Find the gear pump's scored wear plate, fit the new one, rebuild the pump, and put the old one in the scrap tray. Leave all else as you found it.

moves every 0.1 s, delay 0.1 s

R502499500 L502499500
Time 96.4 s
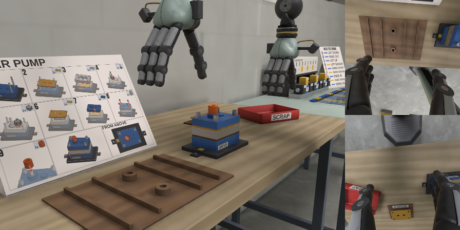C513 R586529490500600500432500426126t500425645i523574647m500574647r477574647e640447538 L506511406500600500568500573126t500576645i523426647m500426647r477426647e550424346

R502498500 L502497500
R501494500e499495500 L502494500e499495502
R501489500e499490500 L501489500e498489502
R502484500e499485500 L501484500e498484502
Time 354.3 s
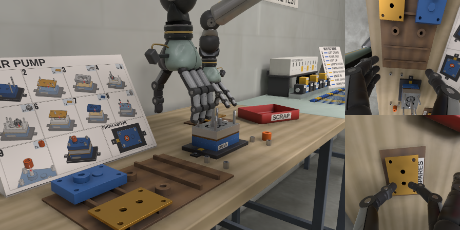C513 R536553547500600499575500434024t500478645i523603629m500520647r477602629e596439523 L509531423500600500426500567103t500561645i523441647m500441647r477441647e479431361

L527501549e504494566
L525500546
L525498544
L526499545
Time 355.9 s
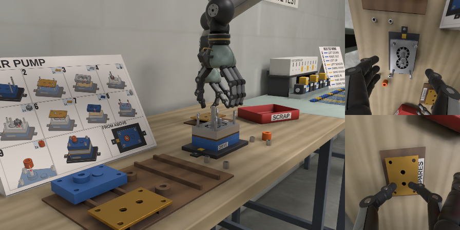C513 R537553547500600499575500434024t500478645i523603629m500520647r477602629e596439523 L534533470499600499426500567103t500561645i523441647m500441647r477441647e496430416

hold
hold
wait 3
L499500498
hold
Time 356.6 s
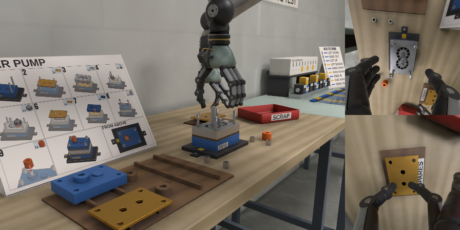C513 R537553547500600499575500434024t500478645i523603629m500520647r477602629e596439523 L534534470499600499426500567103t500561645i523441647m500441647r477441647e496430415

hold
hold
L501506498
L501514498
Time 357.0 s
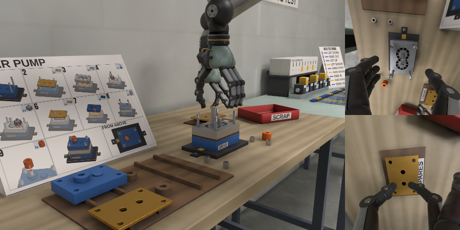C513 R537553547500600499575500434024t500478645i523603629m500520647r477602629e596439523 L533535470499600499426500567103t500561645i523441647m500441647r477441647e496431415

L500522498
L499527498
L500528498
L499525499
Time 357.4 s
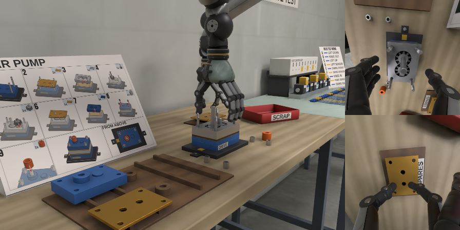C513 R537553547500600499575500434024t500478645i523603629m500520647r477602629e596439523 L533546470499600499426500567103t500561645i523441647m500441647r477441647e498438416

L500519499
L501513499
L501507499
L500504499
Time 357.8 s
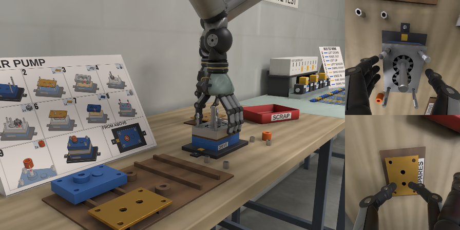C513 R537553547500600499575500434024t500478645i523603629m500520647r477602629e596439523 L533553470499600499426500567103t500561645i523441647m500441647r477441647e499442417

L500503499
hold
L501500498
hold
hold
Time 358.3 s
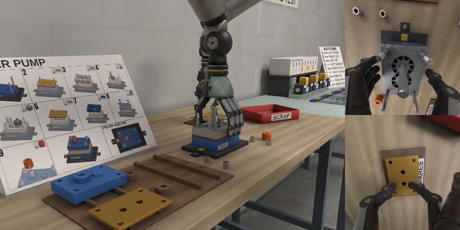C513 R537553547500600499575500434024t500478645i523603629m500520647r477602629e596439523 L533554470499600499426500567099t500559645i523442647m500443647r477442647e499443417

hold
Lt500495500i500503500m500504500r500503500
Lt500493500i500505500m500505500r500504500
Lt500494500m500505500r500504500
Lt500497500i500505500m500505500r500504500
Li500505500m500505500r500504500
Lt500499500i500505500m500505500r500504500
Lt500497500i500505500m500505500r500504500
Lt500496500i500505500m500505500r500504500
Lt500496500i500505500m500505500r500505500
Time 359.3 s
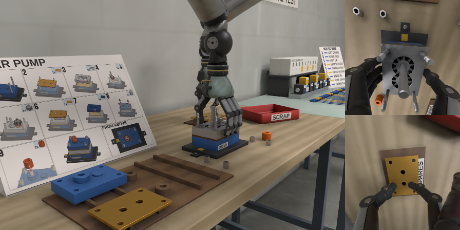C513 R537553547500600499575500434024t500478645i523603629m500520647r477602629e596439523 L533554470499600499426500567084t500553645i523451647m500451646r477450647e499443416

Lt500496500i500500499m500500501r500505500
Lt500496500i500499500m500499500r500505500
Lt500495500i500503500m500504500r500502500
Lt500482500i500511501m500511500r500509500
Lt500470496i500517499m500517499r500516499
Lt500466495i500519499m500519499r500519499
Lt500465494i500520498m500520498r500520498
Lm500521498
Lr500520498
hold
L500495499
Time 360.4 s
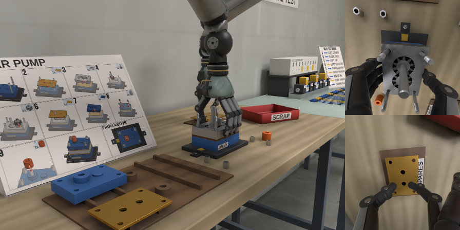C513 R537553547500600499575500434024t500478645i523603629m500520647r477602629e596439523 L533554470499600499426500567078t500549645i523454647m500454647r477454647e499443417

L500489498
L500480498
L500474497e494483498
L500470497e494481498
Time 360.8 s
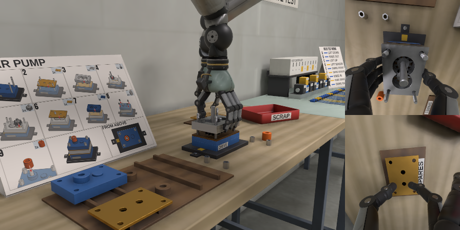C513 R536553547500600499575499434024t500478645i523603629m500520647r477602629e596439523 L533548470499600499426500567078t500549645i523454647m500454647r477454647e498441416

L500468497e495481498
L500470497e496483498
L500472498e497485498
L499474498e497485498
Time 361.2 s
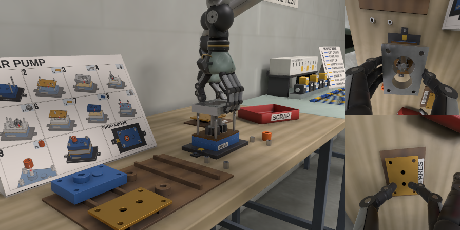C513 R537553547500600499575499434024t500478645i523603629m500520647r477602629e596439523 L533534469499600499426500567078t500549645i523454647m500454647r477454647e495431414

L497479496e496486496
L493485492
L488491488
L482496482
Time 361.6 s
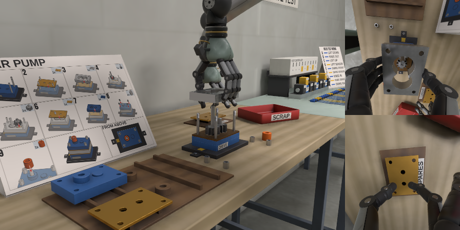C513 R537553547500600499575500434024t500478645i523603629m500520647r477602629e596439524 L530528466499600499426500567078t500549645i523454647m500454647r477454647e493427411

L476497477
L470497473
L466496468
L465496466
